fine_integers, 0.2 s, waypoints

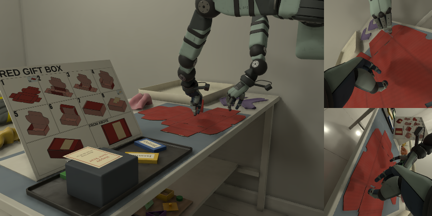R 390 -112 827, 23 -25 -94, 52 85 -10, 13, tips 12 22 105, 13 58 105, 5 36 62, -8 33 56. L 506 13 816, -2 3 -100, -15 99 3, 14, tips 13 -21 104, 13 -58 104, 5 -37 60, -9 -34 54. Base. Camera -48 1101 1123, 54 -81 -23, -83 -56 1
39029,-11191,82695,7411,27372,-2604,1280,1250,2164,10463,1263,5771,10535,478,3636,6213,-843,3344,5552,50650,1296,81576,2417,-31103,-472,1350,1292,-2117,10357,1346,-5802,10447,533,-3652,6045,-866,-3433,5376,0,0,0

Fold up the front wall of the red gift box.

41041,-14981,83186,10506,28432,-2605,1295,1247,2167,10462,1263,5747,10543,467,3725,6293,-842,3334,5513,51092,4020,82226,7133,-29815,-1396,1920,1292,-1817,10457,1246,-6102,10547,532,-3650,6282,-866,-3332,5512,4,20,4
